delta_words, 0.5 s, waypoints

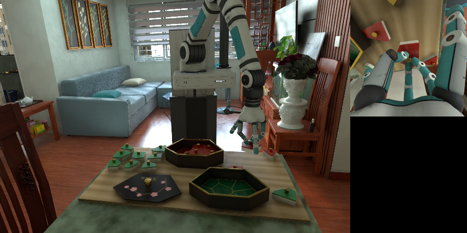R 286 398 866, 1 100 0, 98 -1 20, 11, tips 0 -13 147, 102 -33 138, 8 11 147, -8 11 146, -103 -34 137. Base. Camera 514, -1 31 95, 100 5 0

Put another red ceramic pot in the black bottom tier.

R left 117 up 8 away 50 cw 39 close 11t500504498i499500500m498496498r501498499l502501501 B500500500
